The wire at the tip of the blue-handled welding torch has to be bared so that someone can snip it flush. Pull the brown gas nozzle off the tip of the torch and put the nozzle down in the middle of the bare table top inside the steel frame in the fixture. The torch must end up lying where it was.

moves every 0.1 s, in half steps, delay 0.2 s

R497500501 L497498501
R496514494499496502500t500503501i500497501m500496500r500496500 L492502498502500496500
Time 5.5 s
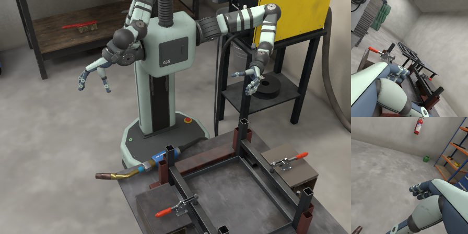C542 R426713522493590456401500515081t513490603i518589604m503589605r489590602e468667611 L561736562412502452452497588081t513510603i518411604m503411605r489410602e608720673

R497536483498492504500t500507501i500493501m500493500r500493500 L482508491503500493500
R496558471499484506500t500510501i500490501m500490500r500490500 L470514483505498489500
R496576462499476511500t500504501i500497501m500499500r500494500 L459520478508498484500
R497580465496470513500t500512501i500495501m500497500r500495500 L452524475508498479500
R498572472496468513500t500501500i500499500r500499500 L449526473508496479500
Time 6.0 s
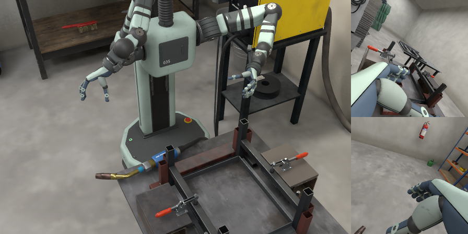C542 R425722517494589455400496506070t513498605i518580606m503581605r490581602e466667608 L556739559413509452451497587081t513510603i518411604m503411605r489410602e608718669

R498560477495468515500t500501499i500499499m500495500r500497500 L447526472510496480500
R498554481495468515500t500499499i500500499m500496500r500498500 L446526469510498478500
R498546486498468514500i500498499 L446526469510498478500
R499540488498468514500t500507500i500497500m500497500 L443524470510496480500
R500538491495468515500t501521499i500489501m500493500 L443524470510496480500
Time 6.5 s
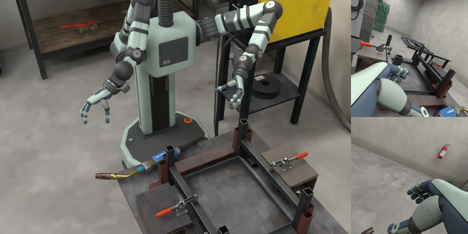C542 R425740510496587451405482476064t513502605i518578606m503577605r490577602e466668600 L542747551418530452449499586081t513510603i518411604m503411605r489410602e603707652

R500538491495468515500t500503500i500497500m500499500 L444526469508498479500
R499538493498468514500t500493500i500502500m500502500 L446526469508498479500
R499536493498468514500 L446524469510496480500
R499536493496468513500 L446524469510496480500
R497536492496468513500 L446524469509498482500
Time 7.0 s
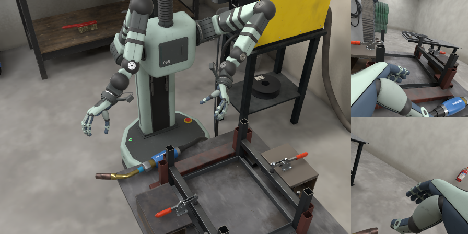C542 R426751507499585448420468449056t513507605i518574606m503575605r490577602e464670592 L527755542427549453447502585081t513510603i518411604m503411605r489410602e590696632

R499538493495468515500 L446524469509498482500
R498538495495468515500 L447526468508496479500
R498538495498468514500 L449526468507496481500
R498540495498468514500 L447526468509498482500
R499540493496468513500 L447526468509498482500
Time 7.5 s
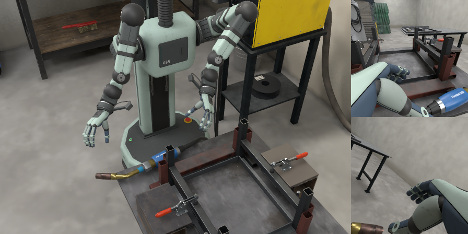C542 R425762504504584445444456429061t513503605i518576606m503576605r490577602e457673581 L513763533438565456445505583081t513510603i518411604m503411605r489410602e568689615

R499540493497468516500 L450528469509498482500
R502540492497468516500 L456528472509498482500
R506538487496470513500 L464526474506496483500
R506530487497474512500 L474522481504498487500e459528476
R508522488497480510500 L482518487504500491500e478528481
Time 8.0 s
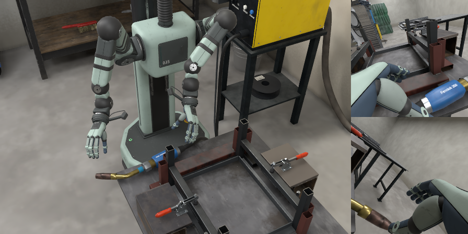C542 R425774502509583445474449418061t513503605i518576606m503576605r490577602e437680569 L499772524451578461445507583081t513510603i518411604m503411605r489410602e546692604

R510512494497486505500 L492510494503500495500e488518488
Le495510493
R501498503
hold
L501500503
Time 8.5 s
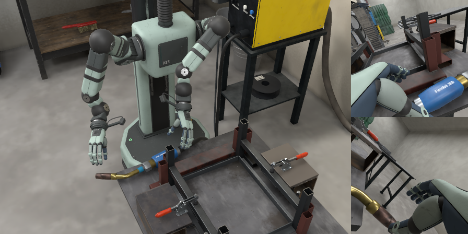C542 R427778499511583445488446417061t513503605i518576606m503576605r490577602e430688562 L496775521457582462444509583081t513510603i518411604m503411605r489410602e540697601

hold
hold
R500496504
L503498504
hold
hold
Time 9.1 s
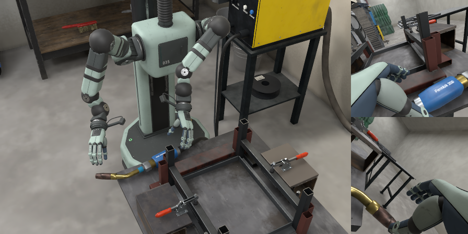C542 R427778499511582445487446417061t513503605i518576606m503576605r490577602e430688562 L496776521457582462444509583081t513510603i518411604m503411605r489410602e540697600

R504502502t500498500i500502500 L499502502
R509518495t500502500i500499500m500496500r500496500 L489518495t500497501i500503501m500504500r500504500e496526485
R515538487t500506500i500495500m500495500r500495500 L480536486500498500500t500496501i500505501m500505500r500505500e495550473
R518550477t500510500i500491500m500495500r500495500 L476546480t500495501m500505500r500505500e495564469
R518550473499500502500t500503500i500492500m500495500r500495500 L476548480t500495500i500505500m500505500r500505500e497570470
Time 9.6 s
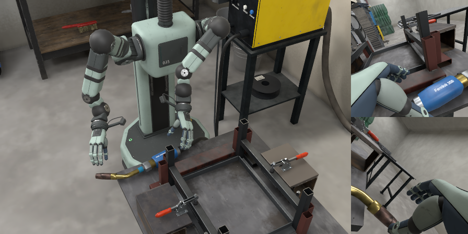C542 R428780499511582444487446417061t513502605i518577606m503575605r490576602e431689561 L495777521457582462445509583081t513510603i518412604m503411605r489411602e539699599

R512540479t500503500i500498500m500495500r500495500 L478538485t500497500i500502500m500501500r500505500e500562478
R509526486t500502500i500498500 L486526491t500489501i500506501m500503500e501548485
R505510494 L492512498t500499500i500501500m500501500r500501500e502528492
Rt500502500i500498500 Lt500494500i500503500m500502500
Rt500510499i500493499m500497500 Lt500503499i500499499
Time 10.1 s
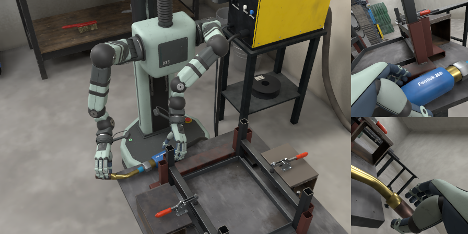C542 R431792492511582444488446417045t513510605i518568606m503567605r490568602e431699554 L489788516457582462444509582070t513501605i518419606m504419605r490419602e539715593

Rt500500499i500499500m500499500
Rt500499500i500502500m500501500
Lm500499500
Rm500501500
L501496503
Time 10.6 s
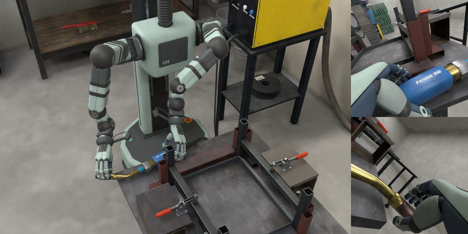C542 R431792492511582444488446417039t513514604i518565606m503566605r490568602e431699554 L489789516457582462444509582068t513501604i518420605m504421605r490419602e539716592

hold
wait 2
Rt500504500i500496500m500496500r500496500 L502500501t500495500i500505500m500504500r500504500
R500496504t500505500i500495500m500495500r500495500 L502502501t500493500i500507500m500505500r500505500e507512499
Rt500505500i500494500m500495500r500495500 Lt500493500i500506500m500505500r500505500e508514497
Rt500505500i500494500m500495500r500495500 L504500502t500494500i500506500m500505500r500505500
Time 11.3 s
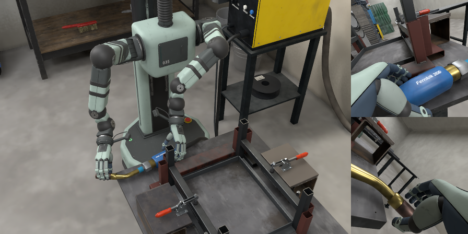C542 R431792492511582444488446417040t513513605i518566606m503566605r490567602e431699554 L489789516457582462444509582067t513500604i518421605m504421605r490420602e539716592

Rt500505500i500493500m500495500r500495500 Lt500494500i500506500m500505500r500505500
Rt500505500i500493500m500495500r500495500 Lt500494500i500506500m500505500r500505500
Rt500505500i500493500m500495500r500495500 Lt500495500i500506500m500505500r500505500
Rt500505500i500498500m500495500r500495500 Lt500496500i500505500m500505500r500505500
Rt500503500i500499499m500495500r500495500 Lt500496500i500505500m500505500r500505500
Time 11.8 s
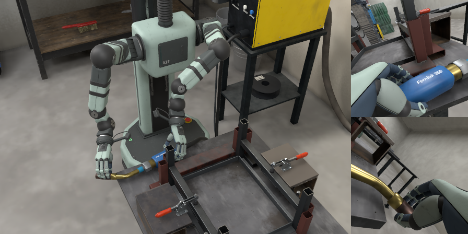C542 R431792492511582444488446417024t513521605i518556606m503558605r490558602e431699554 L490790516457582462444509582047t513490604i518432605m504429605r490428602e541718592

Rt500502499i500495499m500499500r500494500 Lt500501500i500500501m500505500r500505500
Rt501516495i499487497m500496498r500493500 Li500499500m500505500r500505500
Rt503529488i499481493m500493496r500496498 Lm500505500r500505500
Rt505538481i499477490m500490495r501493497 Lt501486499i500508499m500503499r500505500
Lt502472494i500516497m500507498
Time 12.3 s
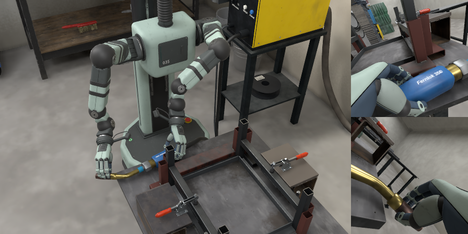C542 R431792492511582444488446417018t513523605i518553606m503554605r489552603e431699554 L490789516457582462444509582041t513489604i518435606m504436605r490436602e541717592

Ri499477490r501494498 Lt503462487i499521494m500510496r500506499
Lm500511496r500507498
R496498503t504536481 Lt504463486i499523493m500513496
R491498505
R485500504
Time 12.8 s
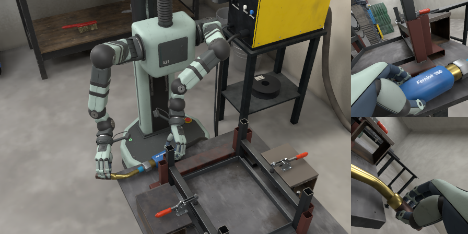C542 R431792492511582444488446417016t513524604i519553606m503553605r490552602e431699554 L489790516457582462444509582036t512486604i517437605m503437605r489439602e541717592

R480500504 L501498503
R480500504
R481500502
R484500501
R484500501
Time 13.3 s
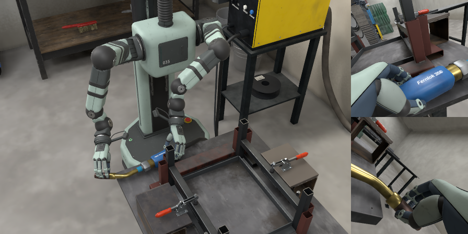C542 R429792493512582445488446417016t516524604i520553606m503552604r490551602e431700553 L489789516456582462444509583036t512486604i517437605m503438605r489439602e540718592

R484498501
R484498501
R481500502
R481500502t499536481i496476489m501492497
R482498500
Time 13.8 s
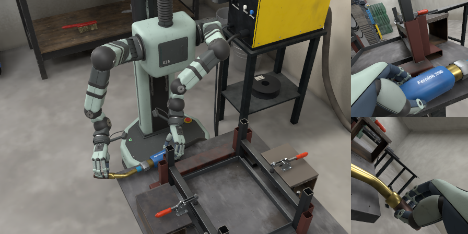C542 R428792493512582445488446417016t516524605i520553606m503552604r490551602e431701553 L488789516456582462445508583036t513486605i517437605m503438605r489439602e540718592

R482498500
R479500501
R479500501
R479498501
Rt497536481m500493497
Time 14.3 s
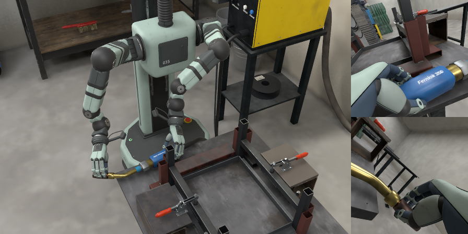C542 R427792493512582445488446417016t517524604i519553606m504552604r490550602e431701553 L488789516456581462445508583036t513486605i517438605m504438605r489439602e540718592

R479500501
R479500501
R479500501
hold
R479500501 Lt502462486i500521494m500511497
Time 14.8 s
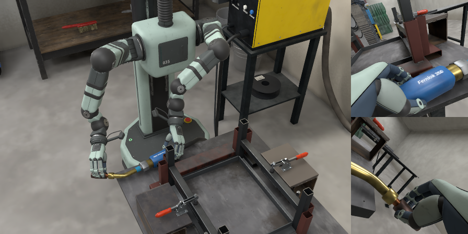C542 R426792493512582445488446417016t516524604i518552606m504552604r490550602e431702552 L488789516456581462445508583036t513486605i517438605m504438605r489439602e540718592

R477500502
R474500503
R470500503t497537482i498477490r500495498
R477500502
hold
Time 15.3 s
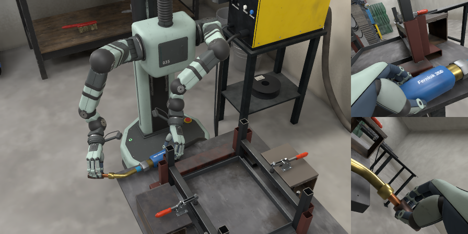C542 R422793493511582445488446417016t514524604i518552606m503552604r490551602e430703552 L488790516456582462445508583036t513486605i518438605m504438605r489440602e540718592

R501496503
L504498502
hold
hold
L502498501
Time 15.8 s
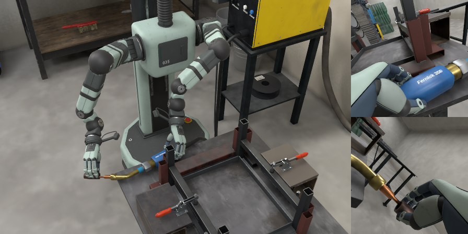C542 R420793493511582444488446417016t511523604i518552606m503553605r489553603e429704552 L489790516457582462444508582036t513486605i518438605m503438605r489440602e541717592

hold
Rt503537481i499478490m501492497r501492497
R501498503
hold
hold
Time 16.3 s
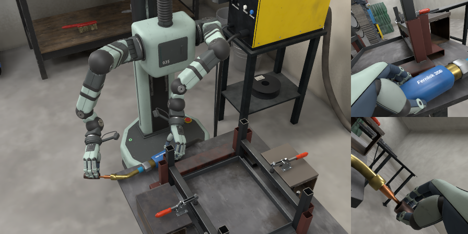C542 R420793493511582444488446417016t511524604i517552606m504553605r489553602e429704552 L489790516457582462444508582036t513486605i518438605m503438605r489440602e540718592

hold
hold
hold
Lt501462486i499522494
hold
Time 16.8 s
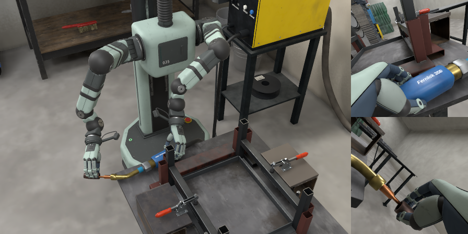C542 R420793493511582444488446417016t511524604i516552606m504553605r489552602e429704552 L489790516457582462444508582036t513486605i518438605m503438605r489440602e540718592

Rt504537481i501478490
hold
hold
hold
hold
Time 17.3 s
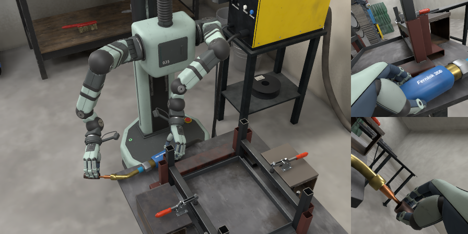C542 R420793493511582444488446417016t511524604i517552606m504553605r489552602e429704552 L489789516457582462444508582036t513486605i517438605m503438605r489440602e540718592

hold
hold
Rt505537482
hold
hold
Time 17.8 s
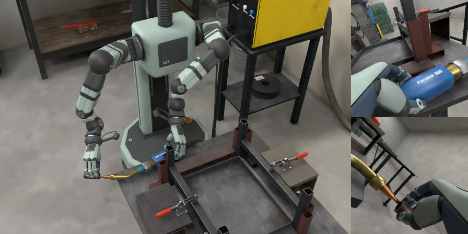C542 R420793493511582444488446417016t511524604i517552606m504553605r489552602e429704552 L489789516457582462444508582036t513486605i517438605m503438605r489440602e540718592

hold
R489498504 L505498503
R476500504 L508498502
R463500507 L511498501
R459500507 L511498501
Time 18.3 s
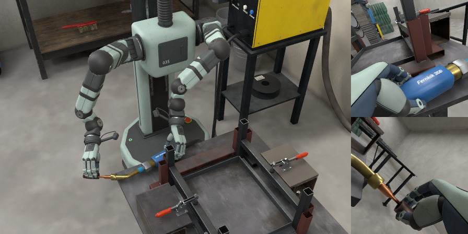C542 R418793493511582444488446417016t512523605i517552606m504552605r489552602e428704552 L489789516457582462444508582036t513486605i517438605m503438605r489440602e541717592

R459498507500500500500t504537481m500493498 L513498502498502499500
R461494508 L513498504498506499500
R468490507 L513498504500506500500t500462485r501505499
R475486506 L512498503500506500500
R480484504 L510498503500508500500
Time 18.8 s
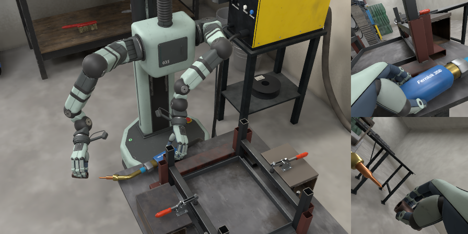C542 R407793495511583445488446417016t512524604i517552606m504552605r489552602e423707551 L492790516456582463446509584036t514486605i517437605m503438605r489441602e543717592

R488484503
R495488502
hold
hold
Lt498462485
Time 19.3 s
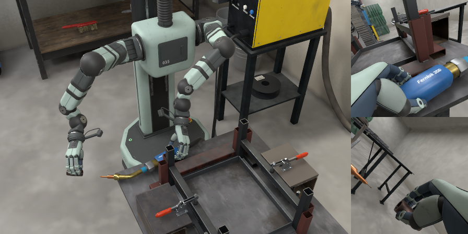C542 R403790495511583445488446417016t513524604i517552606m504552605r489552602e421706552 L492790516454582464449508585036t514486605i517437605m503438605r489441602e546716593

R501492503t504535483i499479490 Lt498471492i500517496m501508498r501503499
R501466498500498500500t503532486i500481492m500495498r501494497 Lt499489498i500506499m500503499r500501500
R503438493499496502500t502530487i497482492 Lt500501500i500499500m500499500r500499500
R513414482499494502500t502529489i494485494m499496499
R523404471499494502500t502528489r500495498 L503498504500502500500t499500500i500499500m500499500r500498500
R531402464499494502500t501526490i499484494m500497499r500497499 Li500499500m500499500
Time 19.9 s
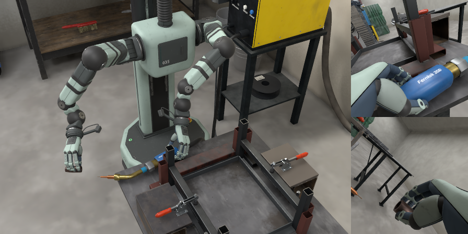C542 R404781493512582445490446417016t513523605i519552606m504552605r490552602e423701554 L493790516455582464449509585039t515489605i517436605m503438605r489440602e546716593

R537404460499494502500 L501498503t499501499i500497500m500497500r500497500
R546412460499492502500t501525491i500484494 Lt499505499i500494500m500493500r500493500
R559418460499492502500 L501496503t498507499i500491500m500491500r500490500
R572430466499492502500t500524491i500485494 L507486508t498505500m500489500r500490500
R586440473499492502500 L515476514t499502501i501497500m500490500r500494500
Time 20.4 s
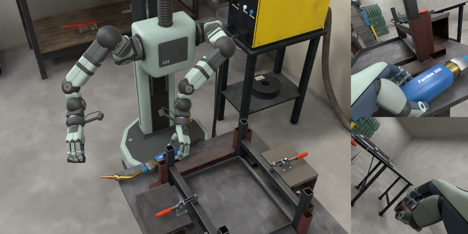C542 R414756482514582445496445416017t514523605i518553606m503553605r489551602e437686563 L493789516454582465449508586047t514492604i517431606m503434605r489435602e546716593

R595452479499492502500 L524468523t500499501m500497500
R599458483499490502500 L530462530t500499500m500501500
R602464487497490501500e564502520 L537458533t500499500i500501500m500503500
R605470491497490501500 L540458537
R606476491499490502500 L541460540500498500500
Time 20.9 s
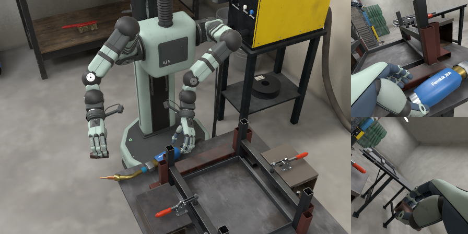C542 R439742474518582446504445417017t513523605i518553606m503553605r489552602e453680570 L499782521454582465449509586056t513495605i518426606m503426605r489427602e552710596

R607478494499492502500 L542460542
R605482495499492502500 L542462542
R606484496499492502500e539508516 L544464543
R606488496499492502500e518500513 L544466543502498501500
R606488498499492502500e499494506 L544466543
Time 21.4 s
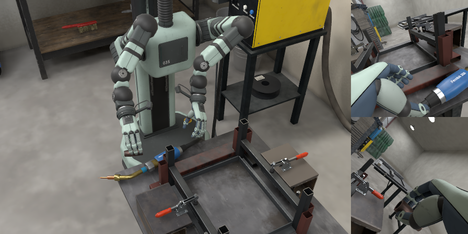C542 R468737471521582448512445418017t513523605i518553606m503553605r489552602e469681576 L511771532455582464449509585055t513495605i518427606m503427605r489427602e564700605

R606488498499492502500e500500500 L544466543
R608492497499492502500e507508495 L544466543
R606496496499492502500e517518488 L544468543500498500500
R606500496499492502500e518524482 L544468543
R608504497500492500500e523534480 L543468545
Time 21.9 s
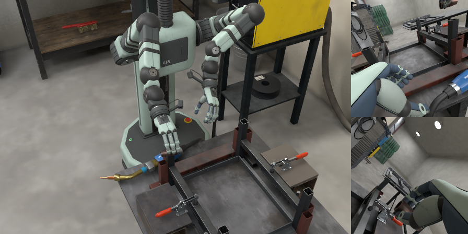C542 R498735469524583449519445419017t513523605i518553606m503553605r489552602e472681578 L523762543455582464447508585055t513495605i518427606m503427605r489427602e576693618

R605510495500494500500e524540474 L543470545503498499500
R605520495e530552470 L539474539
R598530494502498501500e539564470 L533478534
R592546493504496502500e543578470 L525484526500500500500
R583560494 L515486519
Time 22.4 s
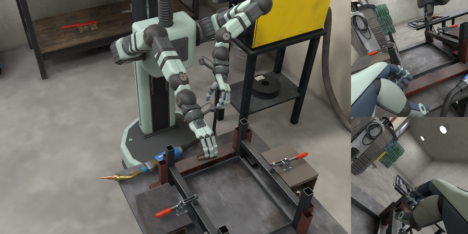C542 R527739467525583451524445420017t513523605i518553606m503553605r489552602e478690573 L535755554455582464446508584055t513495605i518427606m503427605r489427602e586689634

R565576494502498501500 L506492510
R548584492504500500500
R528574493504500500500
R511558496
R500530500
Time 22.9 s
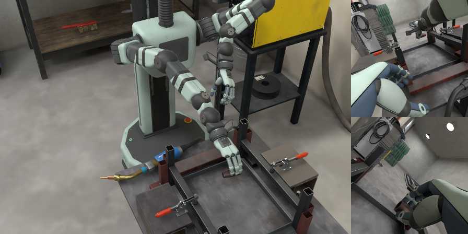C542 R546758464525586455526449418017t513523605i518553606m503553605r489552602e487714565 L538752557455582464446508584055t513495605i518427606m503427605r489427602e590690641

hold
hold
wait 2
Rt499524491i499485495m500496498 L497500501
R495498502 L496500500
R492496503 L496500500
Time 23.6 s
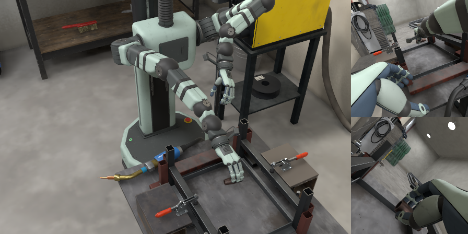C542 R547764464525586455526450418017t513523605i518553606m503553605r489552602e488721563 L538752557455582464446508584055t513495605i518427606m503427605r489427602e590690641

hold
hold
hold
R498500504
R498506504e499518497 L497506501e502512496
R496520503e499532497 L497520501e502526496
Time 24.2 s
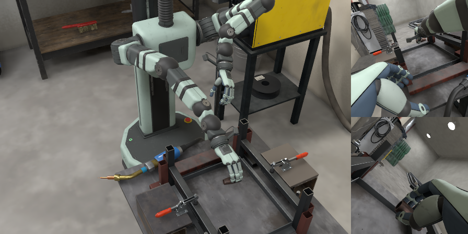C542 R547764464525586455526449418017t513523604i517553606m503553605r489552602e488720563 L538753557455582464446508584055t513495605i518427606m503427605r489427602e589690640

R496534500e499544497 L499534502e502540496
R497544501e500552496 L499544502e503544495
R498546504e500552496 L497546501e501544494
R498542504500500500500e499550497 L497544501e501544494
R496538503e499548497 L497540501e502542496
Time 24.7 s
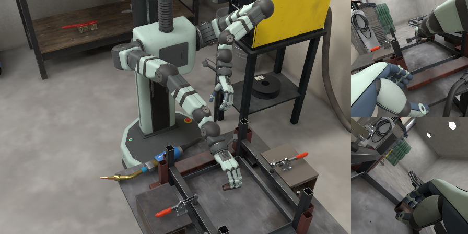C542 R547773464525586455526450418017t512523604i517553606m503553605r489552602e488728563 L538761557455582464446507584055t513495605i518427606m503427605r489427602e590697640

R496536503e499548497 L499538502e501542498
R496536503e499546497 L499538502e501542498
R496536503e499546497 L499538502e501542498
R496538503e499548497 L497538501e501542498
R497538501e499550497 L497540501e499544497
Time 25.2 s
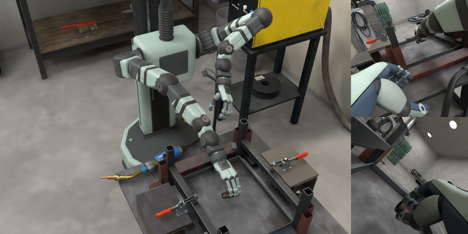C542 R547784464525586455526450418017t512524604i517553606m503553605r489552602e488739563 L538773557455582464446508584055t513495605i518427606m503427605r489427602e590708639

R499536502e501548498 L497538501e501544498
R498530504e500542500 L499530502e499540502
R498514504e498528499 L499516502e498526504
Le500512500
hold
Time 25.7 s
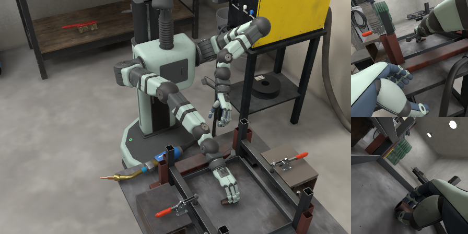C542 R547793464525586455526449418016t513524604i517553606m503553605r489552602e488749563 L538783557455582464446508584055t513495605i518427606m503427605r489427602e590719640

hold
hold
Rt500517495i500487496m500496499r501497499 L495506502500496500500t500499500i500501500m500502500r500502500
Rt500506499i500496499m500499500r500499500 L492510503499492502500t500495500i500504500m500505500r500505500
R496506503t500499500i500501500m500501500r500501500 L488516503499490502500i500504500
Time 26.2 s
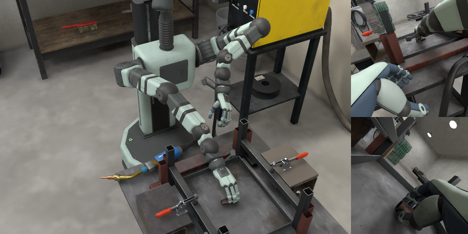C542 R547793464525586455526449418017t513524604i517553606m503553605r489553602e488750563 L538783557455582464446508584055t513494605i518427606m503427605r489427602e590720640

L487520505497488501500t500499500i500500499m501500500
R498504504t499498500 L485524504496486503500t500494500i500503500m500502500
R498500504i500500499m500500499r500501500 L482528505496486503500t500499500i500502500m500501500
R498490504t499496500i500502499m500503499r500503500 L480530504496484503500t500496500i500503500m500502500
R497476505t499492500i500507499m500507500r500507500 L479532503498484504500t500501500i500501500
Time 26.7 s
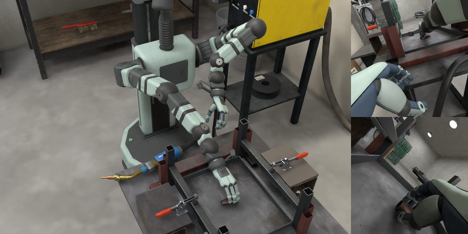C542 R547793464525586455526449418020t513524604i517556607m503555605r489555602e488750563 L534789558458580457437508577045t513489605i518431605m503431605r489432602e584718633

R494452508t499489500i500510499m500510500r500509500 L478534500498484504500
R491434514t500490500i500510499m500510500r500510500 L479534498496484503500
R490422522498500499500t500494500i500506500m501506500 L479534497496484503500
R487416527496500498500 L480534495497486501500
R483412532496500500500 L483532494499488502500
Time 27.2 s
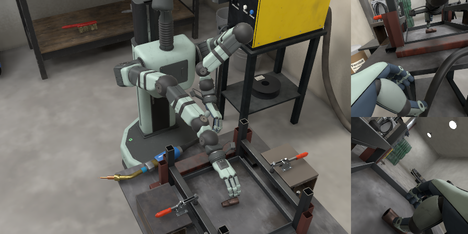C542 R546782466525586455526449418042t512512604i517567605m503567605r489566602e487743565 L529798557462578449426507567043t513489605i518433605m503433605r489432602e567715619

R481416535496500500500i500499500e474432525 L486526491499492502500
R483424536496500498500e471440524 L488520492497494501500
R482432533496500498500e478450527 L491516491
R487450527e481464520 L492512494500498500500
R490464520498500499500e482476509 L495510496
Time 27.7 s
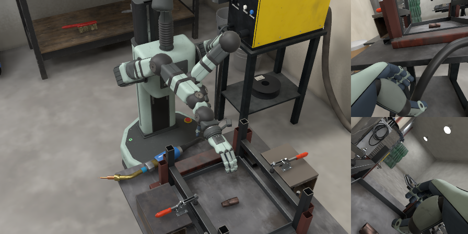C542 R542760474526584452525446420045t512510604i517568605m504568605r489568602e482723574 L525805555466576445420507560043t513489605i518433605m503433605r489432602e553719609

R495482511e490490502
hold
hold
L499500502
hold
hold
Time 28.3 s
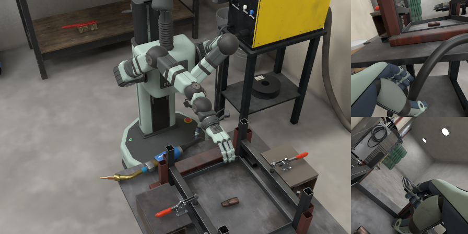C542 R540753477527583451525445421045t512510604i517567605m504568605r489568602e479717578 L525807554466576445420507559043t513489605i518433605m503433605r489432602e551721607

hold
R501500503 L501498503
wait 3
L497502501t500498500i500502500m500502500r500502500
L496504500t500495500i500505500m500505500r500505500
Li500505500m500505500r500505500
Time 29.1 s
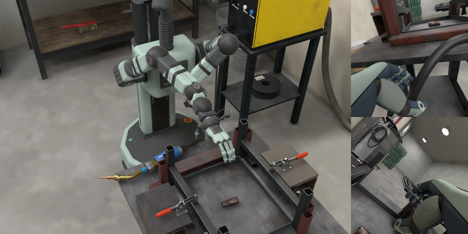C542 R540754477527583451525445421045t512510604i517567605m504568605r489568602e479717578 L525807554466576445420507559043t513489605i518433605m503433605r489432602e551721607

Lt500495500i500505500m500505500r500505500
Lt500496500i500505500m500505500r500505500
Lt500496500i500505500m500505500r500505500
Lt500496500i500505500m500505500r500505500
L499496502500498500500t500495500i500505500m500505500r500505500
